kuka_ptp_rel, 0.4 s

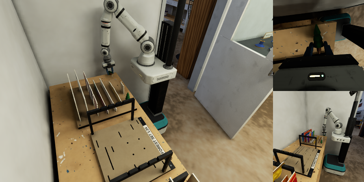R joints 32 40 134 0 13 62, 341 -173 23, -12 7 -99, -99 5 12, 37. Torso joints 580. Base. Camera 738 1008 816, -40 -67 -63, -88 47 6

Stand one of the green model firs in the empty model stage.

PTP_REL {A1 -1.63, A2 -12.45, A3 1.30, A4 -1.00, A5 10.65, A6 -9.60}
GRIP(0.0)
